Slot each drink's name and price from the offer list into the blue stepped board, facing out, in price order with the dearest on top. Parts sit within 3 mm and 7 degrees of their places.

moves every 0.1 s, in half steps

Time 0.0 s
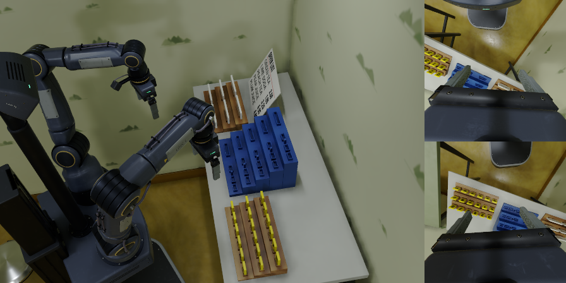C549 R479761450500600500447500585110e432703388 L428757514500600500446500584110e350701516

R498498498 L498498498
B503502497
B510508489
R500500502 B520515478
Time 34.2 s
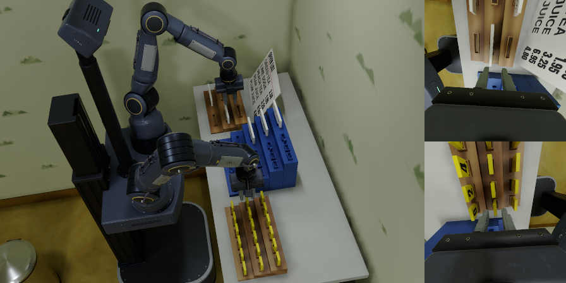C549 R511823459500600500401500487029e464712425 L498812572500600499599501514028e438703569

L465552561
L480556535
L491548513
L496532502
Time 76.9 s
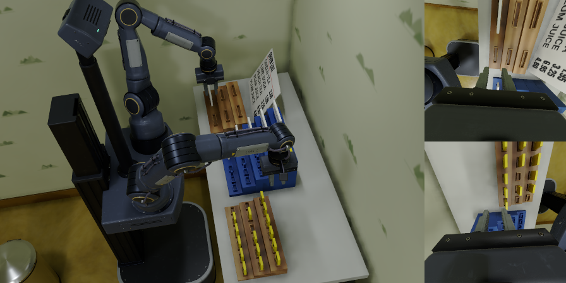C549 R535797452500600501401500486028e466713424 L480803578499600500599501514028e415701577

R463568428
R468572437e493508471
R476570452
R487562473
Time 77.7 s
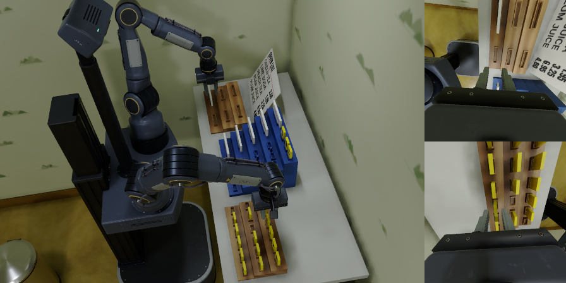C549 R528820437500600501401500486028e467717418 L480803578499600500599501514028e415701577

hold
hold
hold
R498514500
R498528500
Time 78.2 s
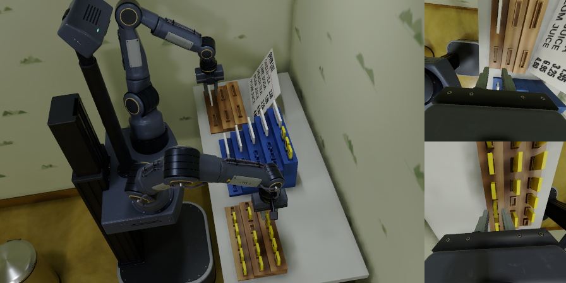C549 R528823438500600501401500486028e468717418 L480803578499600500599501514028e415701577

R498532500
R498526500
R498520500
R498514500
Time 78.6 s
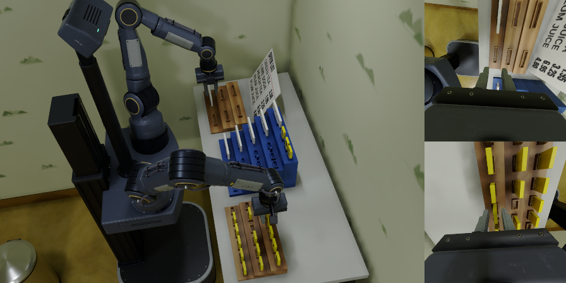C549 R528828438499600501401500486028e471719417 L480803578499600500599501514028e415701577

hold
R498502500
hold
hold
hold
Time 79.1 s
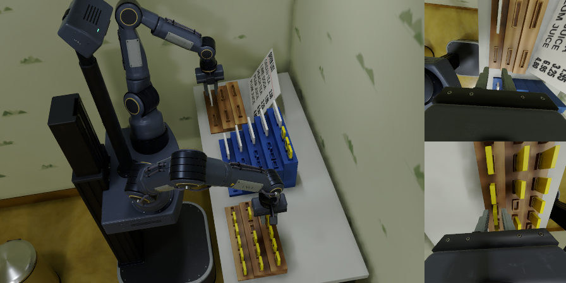C549 R528829438500600501401500486028e471720417 L480803578499600500599501514028e415701577

R498498500500500498472
hold
hold
hold
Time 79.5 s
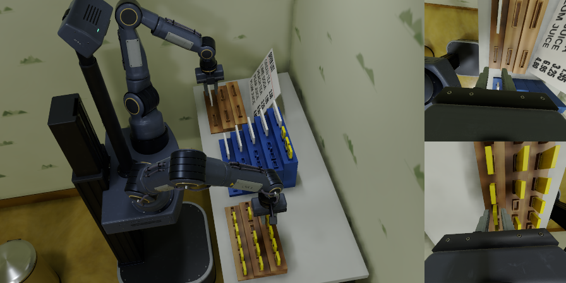C549 R528829438500600501401500486018e471720417 L480803578499600500599501514028e415701577

hold
hold
hold
hold
R498488500
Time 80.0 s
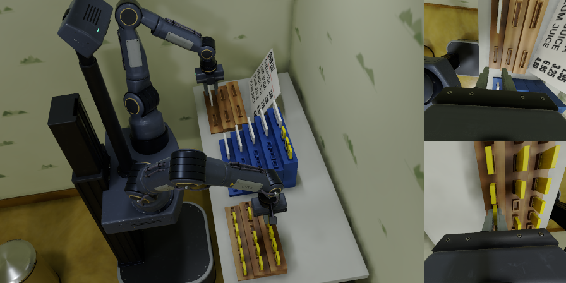C549 R528829438500600501401500486007e471720417 L480803578499600500599501514028e415701577

R498470500
R498444502
R499420506
R501414526
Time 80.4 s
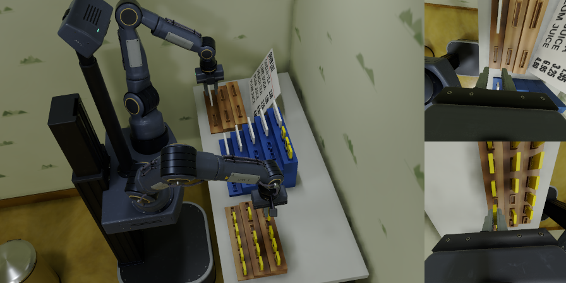C549 R528815439501600501401501486007e466716418 L480803578499600500599501514028e415701577

R505424556
R508444582
R510462600
R510474606
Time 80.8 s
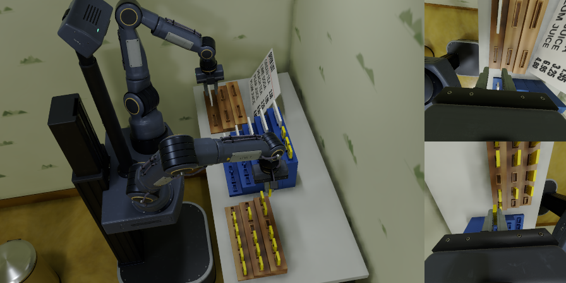C549 R530805457500600500401500486007e466713424 L480803578499600500599501514028e415701577

R510478606
R510480606500500500500
R508480606
R509480608
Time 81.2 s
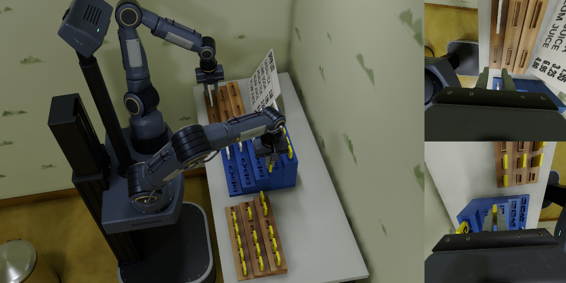C549 R533800480500600500401500486007e474715433 L480803578499600500599501514028e415701577

R508480606
R509482608
R508484604
R507496594
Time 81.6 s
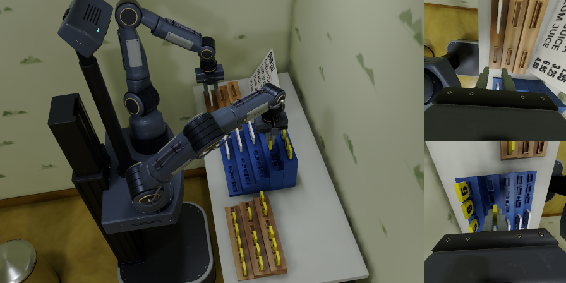C549 R535797501500600500401500486007e481718447 L480803578499600500599501514028e415701577

R504516566
R502526536
R500524514
R498516502
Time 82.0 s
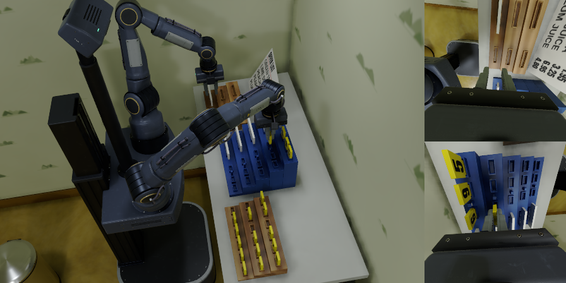C549 R536801511500600500401500486007e485722454 L480803578499600500599501514028e415701577

R498510498
R498506498
hold
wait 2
R500500498
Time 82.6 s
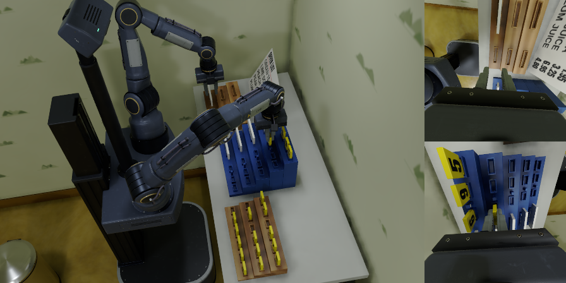C549 R535803511500600500401500486007e486722454 L480803578499600500599501514028e415701577

R500502498
R498506498
R498508500
R498512500
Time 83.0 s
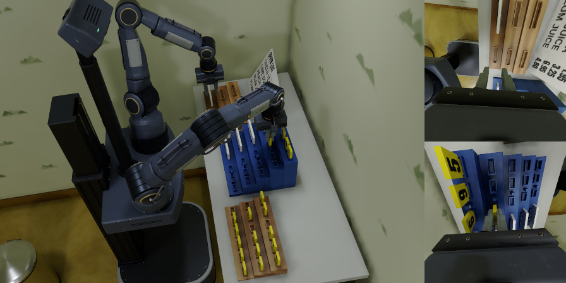C549 R535804511500600500401500486007e486723454 L480803578499600500599501514028e415701577

R498514500
R498514498
R498514500
R498508500
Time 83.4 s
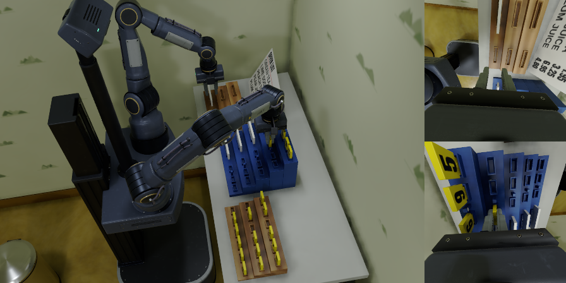C549 R536808511500600500401500486007e487724454 L480803578499600500599501514028e415701577

R498504500
hold
hold
R498504500500500500521
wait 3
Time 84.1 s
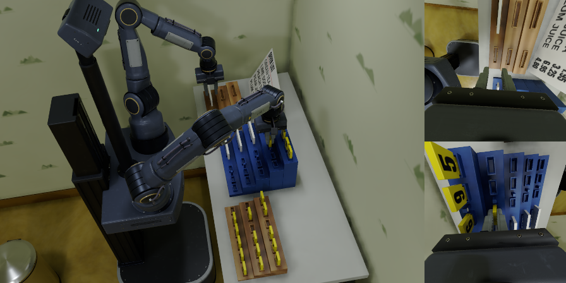C549 R536808511500600500401500486014e487724455 L480803578499600500599501514028e415701577

R498502498
hold
R498482498
R500458498
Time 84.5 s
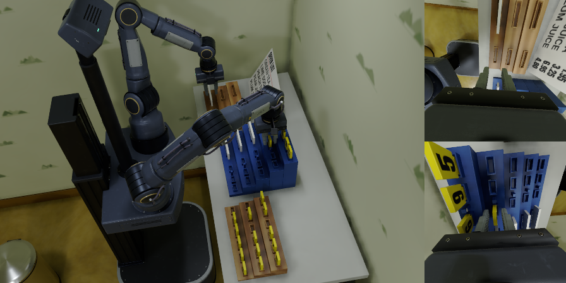C549 R535807511500600500401500486028e487724455 L480803578499600500599501514028e415701577

R499432490
R497416474
R496430448
R496466416e475482441
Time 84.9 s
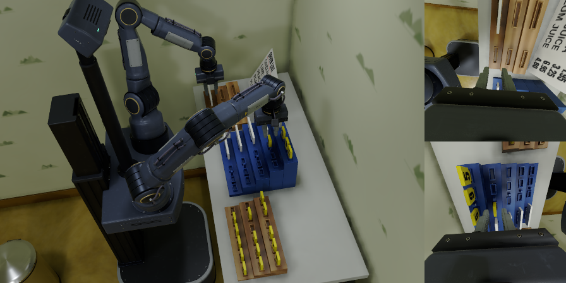C549 R535794507500600500401500486028e481718450 L480803578499600500599501514028e415701577

R496498396
R495512392
R495516392
R496518394
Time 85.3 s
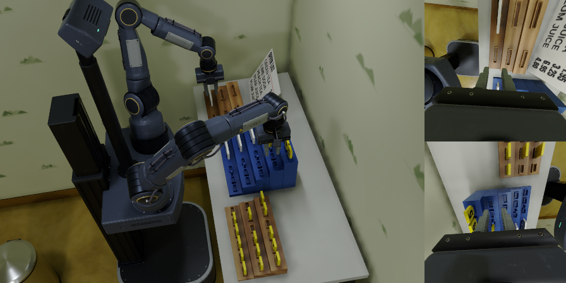C549 R535794482500600500401500486028e475715436 L480803578499600500599501514028e415701577

R496522394
R496522394
R494522396
R494522394
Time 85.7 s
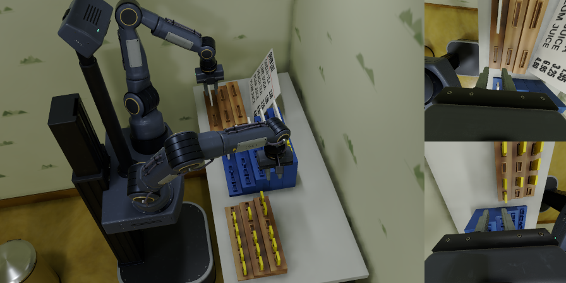C549 R534799460500600500401500486028e468714426 L480803578499600500599501514028e415701577

R496522394
R498522394
R496522396
R496520398
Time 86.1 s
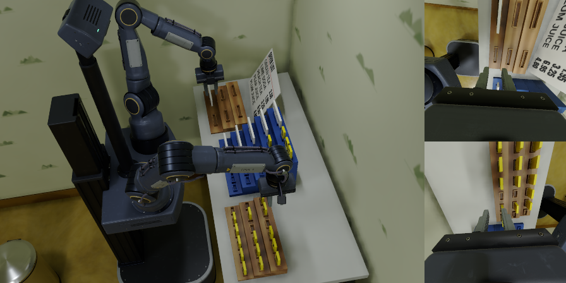C549 R534804440500600500401500486028e464714419 L480803578499600500599501514028e415701577

R496522398
R496524394
R496524398
R495526402
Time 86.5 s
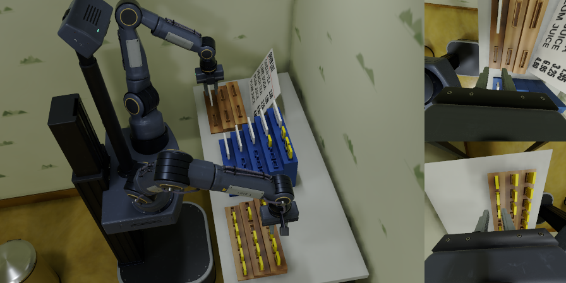C549 R533809414500600501401500486028e462717413 L480803578499600500599501514028e415701577

R494534418
R496544450
R499542478
R499530494
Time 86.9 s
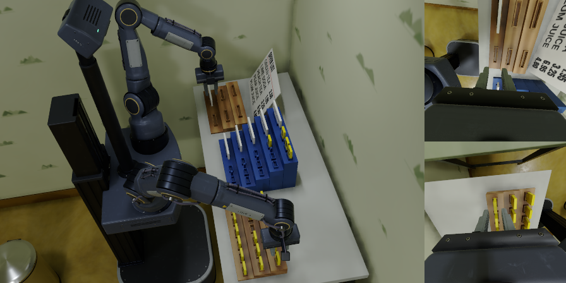C549 R533818402500600501401500486028e465721409 L480803578499600500599501514028e415701577

R498514500
hold
hold
hold
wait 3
